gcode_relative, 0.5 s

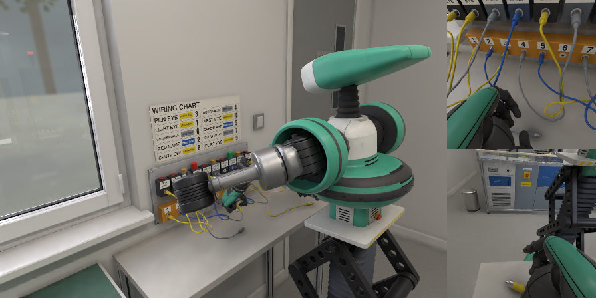R 341 -318 61, -19 -49 -85, -94 35 0, 71, tips 15 -12 123, 15 104 124, 6 44 74, -10 40 66, -21 39 60. L 407 104 118, 3 -46 -89, -77 -58 28, 12, tips 18 -27 107, 17 -66 108, 6 -43 74, -10 -40 66, -22 -39 59. Base. Camera -371 810 666, 74 -61 -27, -65 -76 -5

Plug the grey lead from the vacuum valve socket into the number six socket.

T1 G91 G1 X0.0 Y0.0 Z0.0 A0.0 B0.0 C0.0 S70.7
T2 G91 G1 X-7.0 Y-3.8 Z-21.4 A-2.0 B-1.3 C-14.3 S12.3
